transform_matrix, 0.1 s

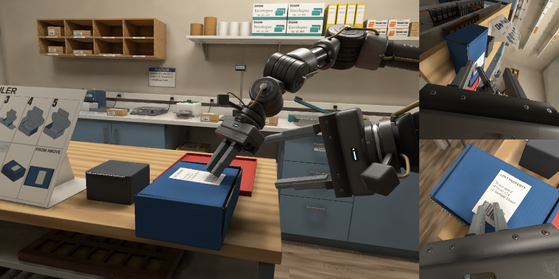R 731 -32 106, 49 41 -77, 69 -72 5, 17. L 600 135 183, 90 -31 -31, 29 -10 95, 60. Base. Camera 621 566 298, 20 -96 -20, -98 -21 4
right matrix: 0.536 0.688 0.490 0.731 0.552 -0.724 0.413 -0.032 0.639 0.049 -0.767 0.106; gripper: 0.017
left matrix: 0.330 0.291 0.898 0.600 0.944 -0.101 -0.314 0.135 0.000 0.951 -0.308 0.183; gripper: 0.060
base: 0.000 0.000 0.000

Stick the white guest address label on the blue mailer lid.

right matrix: 0.536 0.688 0.490 0.743 0.553 -0.724 0.412 -0.032 0.638 0.050 -0.768 0.111; gripper: 0.027
left matrix: 0.330 0.290 0.898 0.600 0.944 -0.101 -0.314 0.135 0.000 0.952 -0.307 0.183
